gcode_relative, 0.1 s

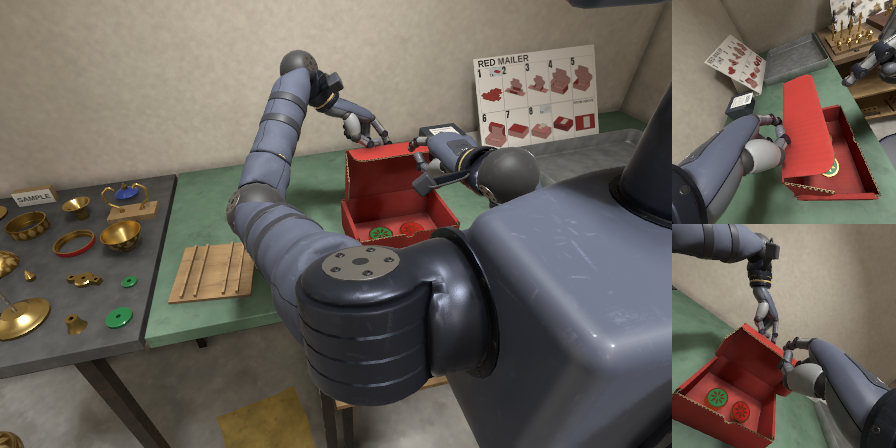R 437 2 1071, 53 -1 -85, 85 1 53, 0, tips 32 78 94, 29 110 121, 5 41 64, -10 38 59, -22 38 55. L 602 82 1040, -25 -7 -97, -31 95 1, 0, tips 34 -79 94, 28 -111 121, 5 -40 64, -10 -38 58, -22 -37 54. Base. Camera -122 282 1444, 77 -14 -62, -21 -98 -4

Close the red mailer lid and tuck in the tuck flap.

T1 G91 G1 X3.3 Y0.1 Z-14.5
T2 G91 G1 X-7.7 Y-0.6 Z-9.8
